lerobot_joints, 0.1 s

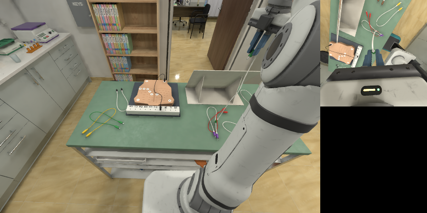R joints 27 9 73 1 98 36, 475 -203 481, 0 3 -100, -89 -47 -1, 11. Torso joints 540. Base. Head 0 48. Camera 2 150 690, 67 0 -74, 0 -100 0
{"j1.pos": 26.8, "j2.pos": 9.3, "j3.pos": 73.3, "j4.pos": 1.4, "j5.pos": 98.0, "j6.pos": 35.7, "grip.pos": 10, "t1.pos": 540.5, "forward.pos": 0.0, "left.pos": 0.0, "turn_left.pos": 0.0, "pan.pos": -0.1, "tilt.pos": 48.0}

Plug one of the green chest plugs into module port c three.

{"j1.pos": 26.4, "j2.pos": 10.5, "j3.pos": 67.3, "j4.pos": 1.4, "j5.pos": 102.8, "j6.pos": 36.2, "grip.pos": 0, "t1.pos": 540.5, "forward.pos": 0.2, "left.pos": 0.0, "turn_left.pos": 0.0, "pan.pos": -0.1, "tilt.pos": 48.0}
